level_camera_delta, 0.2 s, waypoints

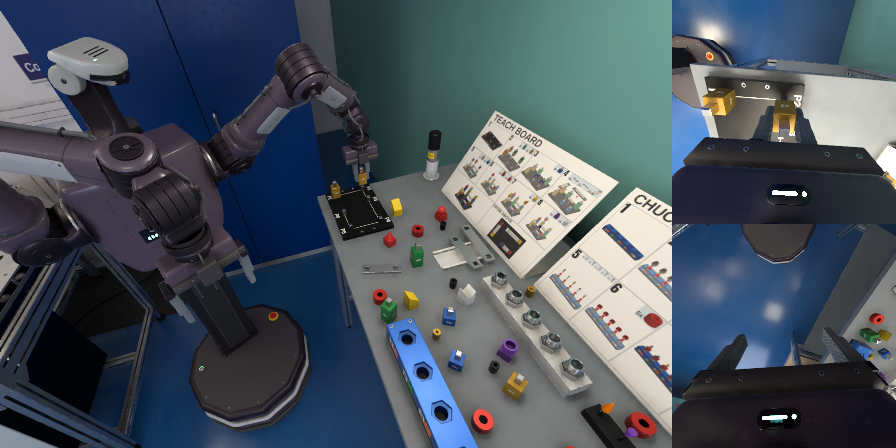R -259 449 343, 0 100 0, 76 0 64, 110. L 22 632 959, 1 100 1, 97 -1 24, 27. Base. Camera 707, -7 66 75, 99 11 0

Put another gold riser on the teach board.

R500500500 L499505500500500500473 B500500500
